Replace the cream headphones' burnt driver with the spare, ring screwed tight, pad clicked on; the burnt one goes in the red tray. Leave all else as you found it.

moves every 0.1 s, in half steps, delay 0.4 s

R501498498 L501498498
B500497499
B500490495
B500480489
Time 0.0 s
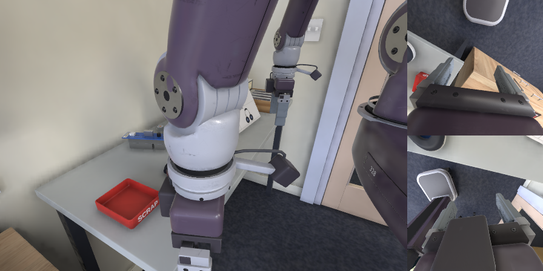C526 R552563408500600500514500599094e559447371 L492568295500600500486500401094e515450269

B500470484
B500460481
B500453477
B500447473
B500443471
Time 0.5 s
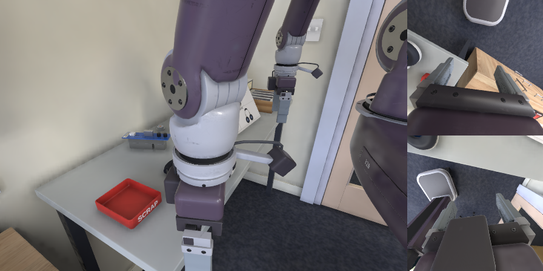C526 R555563412500600500516500599094e561447376 L493568299500600500484500401094e516450275

B500440470
B500439469
B499440469
B499443471
B500447474
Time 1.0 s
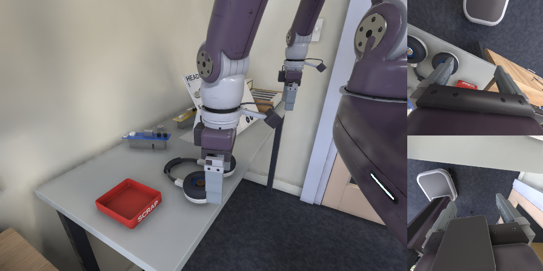C526 R575563443500600500526500597094e575447403 L502568338500600500474500403094e521450306

B500453477
B500461480
B500470484
B500479489
B500489495
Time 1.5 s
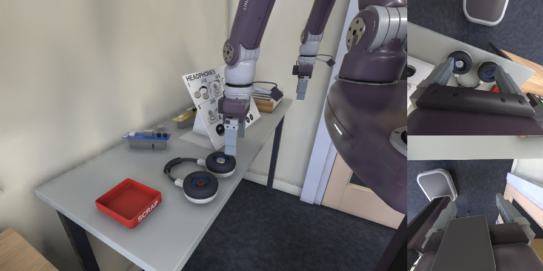C526 R600564473500600500536500593094e596447433 L515568377500600500464500407094e531450343

hold
hold
hold
hold
hold
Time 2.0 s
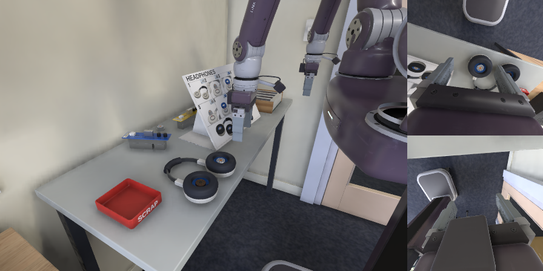C526 R610564484500600499540501592094e606447447 L522568391500600500460500408094e537450360

hold
hold
hold
hold
R498498495500500500460 L500500496500504500460
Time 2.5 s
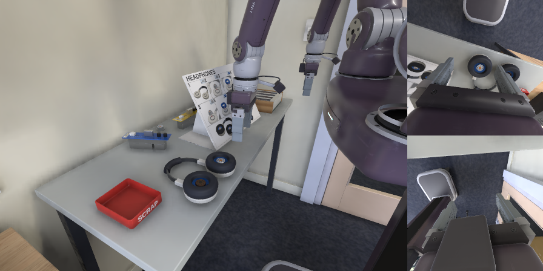C526 R610564484500600499540500592094e606447447 L522568391500600500460500408094e537450360

R483502483497502501460 L489504483500524500460
R462504465492502504460 L478508466500544500460
R441506446490504505500 L471510457500558500486
R426510434487504506500 L466512453500564500500
R419510430486504510500 L466512453500566500500
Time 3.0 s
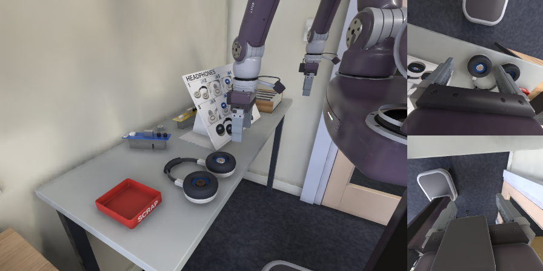C526 R609564483500600499540501592094e606447447 L521568390500600500456500410080e537450360

R419506431486506510460 L465512455502566501500
R419506431484506509460 L465510455500566500500
R417510431484504509460 L466510453499568502500
R415508430486504510485 L467512451499568502500
R416506428485506512500 L465514451499566502500
